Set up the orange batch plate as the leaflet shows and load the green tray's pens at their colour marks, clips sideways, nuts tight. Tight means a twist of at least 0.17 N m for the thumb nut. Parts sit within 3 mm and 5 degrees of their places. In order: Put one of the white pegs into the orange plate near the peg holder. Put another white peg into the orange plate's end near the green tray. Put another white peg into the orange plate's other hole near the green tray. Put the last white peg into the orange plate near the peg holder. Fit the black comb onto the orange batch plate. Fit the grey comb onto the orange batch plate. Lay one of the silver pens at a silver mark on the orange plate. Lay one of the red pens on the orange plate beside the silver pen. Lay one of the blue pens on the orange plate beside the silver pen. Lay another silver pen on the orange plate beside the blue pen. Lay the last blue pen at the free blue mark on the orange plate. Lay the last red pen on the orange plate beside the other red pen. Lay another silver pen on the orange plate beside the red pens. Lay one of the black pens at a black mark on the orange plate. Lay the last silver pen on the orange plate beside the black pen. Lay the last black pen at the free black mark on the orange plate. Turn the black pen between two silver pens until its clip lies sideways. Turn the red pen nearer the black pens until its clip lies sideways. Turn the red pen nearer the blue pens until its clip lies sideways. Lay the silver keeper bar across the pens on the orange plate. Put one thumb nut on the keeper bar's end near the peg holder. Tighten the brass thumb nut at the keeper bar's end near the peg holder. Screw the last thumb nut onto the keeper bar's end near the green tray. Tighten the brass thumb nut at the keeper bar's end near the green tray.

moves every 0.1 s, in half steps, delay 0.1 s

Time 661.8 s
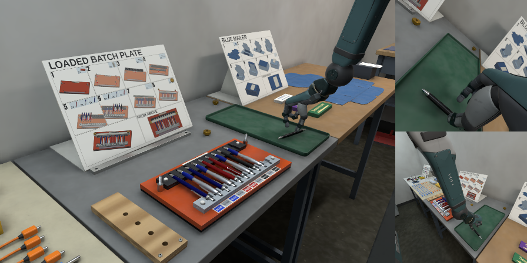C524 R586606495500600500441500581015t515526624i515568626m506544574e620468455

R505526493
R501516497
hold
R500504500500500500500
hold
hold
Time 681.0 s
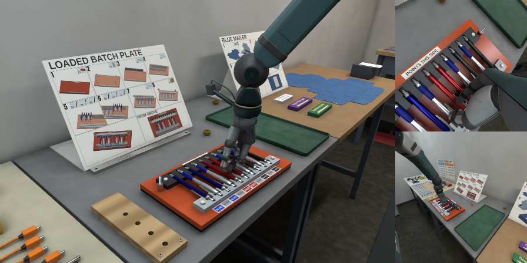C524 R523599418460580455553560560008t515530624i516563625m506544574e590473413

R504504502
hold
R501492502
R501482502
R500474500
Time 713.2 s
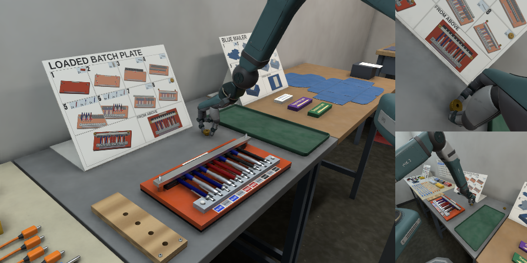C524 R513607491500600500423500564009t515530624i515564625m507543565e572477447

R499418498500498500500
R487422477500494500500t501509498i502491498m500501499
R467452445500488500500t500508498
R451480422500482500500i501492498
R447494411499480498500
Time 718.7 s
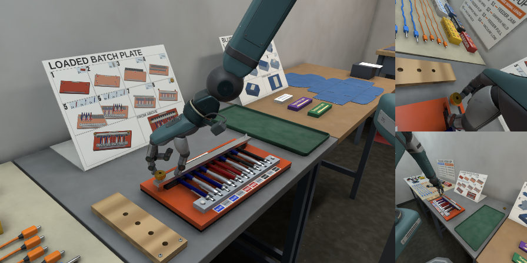C524 R488595406500600500400500506019t515525624i514573626m506543573e562467405

R459500509i501491498m500500501
R449500487500496500500i500502500
R470500476500494500500i500506501
R495498475500494500500
R501498477t504503500
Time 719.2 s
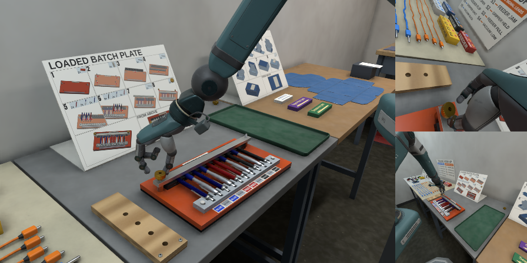C524 R480595405500600500400500505019t510522624i515567625m506543574e560471404

R493500476500496500500t507504500i500502500
R485500478t508507500
R486498483499498503500t509510500
R500498479499496503500t506513499
R518500476500496500500t502513498
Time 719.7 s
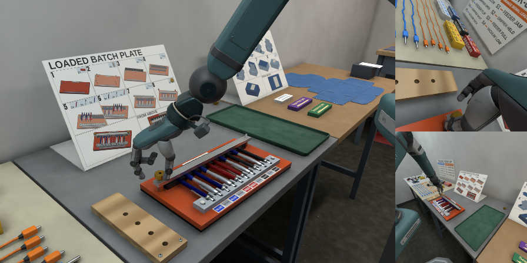C524 R479595399500600500400500501022t518520625i516569625m506543574e559471402

R542502492t499506499
R549500513500502500500t497498500
R532500523500506500500t497496500
R507500524
R499502526500506500500t499498500i499498500
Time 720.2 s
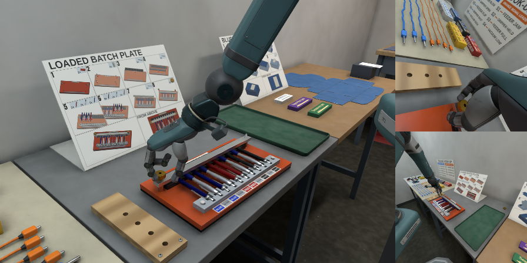C524 R487595400500600500400500502017t516526624i516572625m506543574e562468403

R505500529
R515500526499504498500i498494500
R516502521499504498500i499491499
R502502524500504500500i500489498
R481502527500504500500i501488498
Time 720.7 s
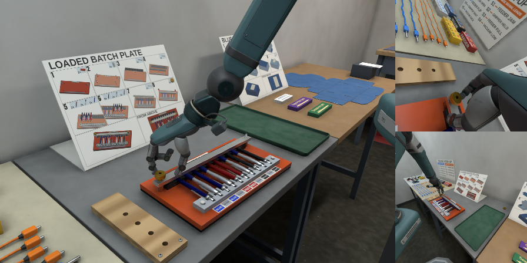C524 R488595406500600500400500506018t516525624i514571626m506543574e562467405

R458500508i501494499
R449500487499496498500i500501500
R468500477502494499500i500503501
R495498475501494502500i500503501
R500498475
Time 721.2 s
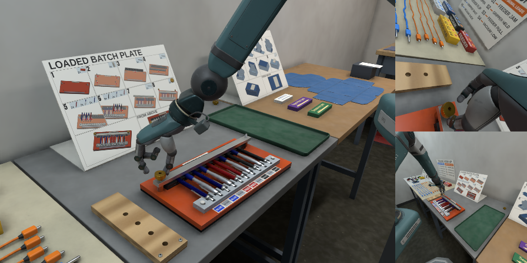C524 R480595404500600500400500504020t510521624i515568625m506543574e560471404

R495500475500496500500t506505500
R486500480t507507500
R484500484498498501500t508511500
R499500478499496503500t506514499
R520500475t502514499
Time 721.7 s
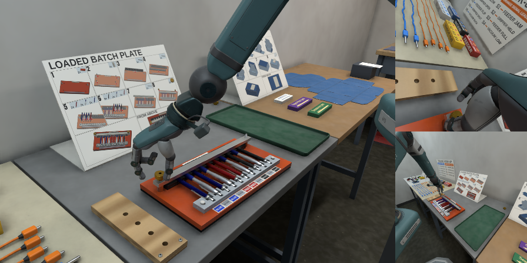C524 R479596399500600500400500501022t518520625i515569626m506543574e559471402

R542500492t499506499
R549498513500502500500t497498500
R530500524499504498500t497495500
R507502524499506498500
R501502527
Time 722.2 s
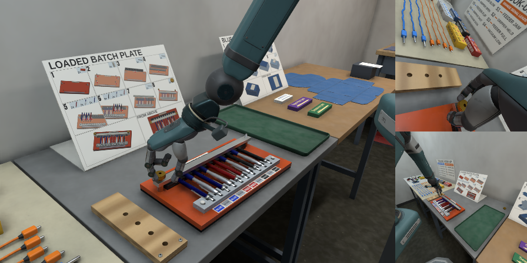C524 R487595400500600500400500502017t516526624i516571626m506543574e562468403

R505502529500506500500t499499500i499497499
R514502524i499494498
R516502521499504498500i499491498
R502500524501504497500i501489498
R481500527500504500500i502488499
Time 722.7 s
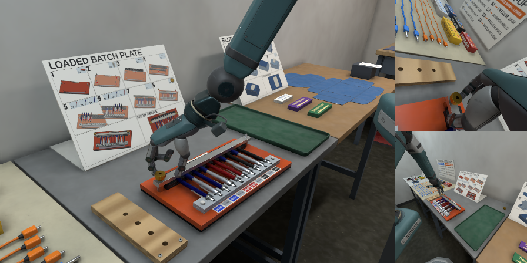C524 R488596406500600500400500506020t515524624i514574625m506543574e562468405

R459500509500502500500i501493499
R451500487500496500500i500501501
R468500477500494500500i500504501
R493500476500496500500
R500498475500496500500t504503500
